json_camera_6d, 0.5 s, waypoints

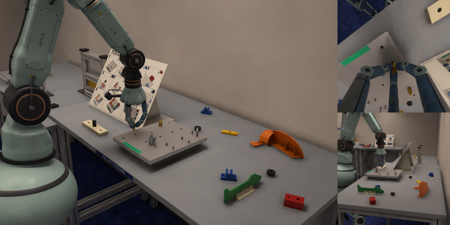R -131 43 1271, -1 92 38, 35 -35 87, 8, tips 0 -12 146, 12 6 145, -10 5 146. Base. Camera 612, 1 -92 -38
{"arm": {"position": [-0.131, 0.043, 1.271], "rotation": [-0.938, -0.145, 0.315, 0.346, -0.354, 0.869], "gripper": 0.008, "thumb": [0.000, -0.012, 0.146], "index": [0.012, 0.006, 0.145], "middle": [-0.010, 0.005, 0.146]}, "base": [0.000, 0.000, 0.000]}

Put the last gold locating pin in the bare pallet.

{"arm": {"position": [-0.130, 0.047, 1.272], "rotation": [-0.938, -0.138, 0.317, 0.345, -0.353, 0.870], "gripper": 0.000, "thumb": [0.000, -0.002, 0.141], "index": [-0.001, -0.001, 0.138], "middle": [0.004, -0.003, 0.138]}, "base": [0.000, 0.000, 0.000]}
